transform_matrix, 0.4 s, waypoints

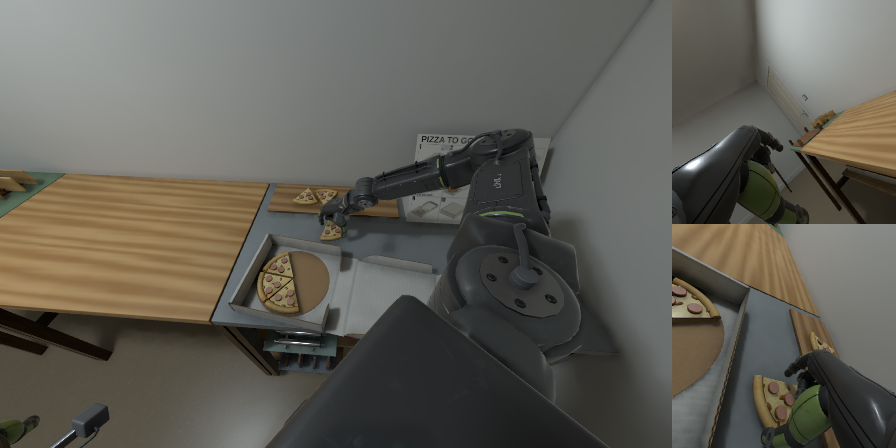R 463 -418 856, 0 0 -100, 99 16 0, 51, tips 15 2 124, 15 93 125, 7 44 68, -10 41 61, -22 40 55. L 459 278 1002, 68 19 -71, -68 -18 -71, 57, tips 15 2 125, 15 -96 126, 6 -44 74, -10 -40 66, -21 -39 60. Base. Head -44 47. Camera 80 -57 1442, 49 -48 -73, -70 -71 0
right matrix: -0.161 0.987 -0.003 0.463 0.987 0.161 -0.001 -0.418 -0.001 -0.004 -1.000 0.856; gripper: 0.051; thumb: 0.015 0.002 0.124; index: 0.015 0.093 0.125; middle: 0.007 0.044 0.068; ring: -0.010 0.041 0.061; little: -0.022 0.040 0.055
left matrix: 0.260 -0.683 0.683 0.459 -0.966 -0.181 0.186 0.278 -0.003 -0.707 -0.707 1.002; gripper: 0.057; thumb: 0.015 0.002 0.125; index: 0.015 -0.096 0.126; middle: 0.006 -0.044 0.074; ring: -0.010 -0.040 0.066; little: -0.021 -0.039 0.060
base: 0.000 0.000 0.000
head: -0.776 0.819

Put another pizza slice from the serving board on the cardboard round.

right matrix: 0.091 0.996 -0.004 0.464 0.996 -0.091 0.001 -0.416 0.000 -0.004 -1.000 0.878; gripper: 0.057; thumb: 0.015 -0.002 0.124; index: 0.015 0.097 0.125; middle: 0.007 0.043 0.074; ring: -0.010 0.040 0.064; little: -0.021 0.039 0.058
left matrix: 0.260 -0.684 0.682 0.459 -0.966 -0.182 0.185 0.278 -0.002 -0.706 -0.708 1.002; ring: -0.010 -0.041 0.066
head: -0.774 0.819
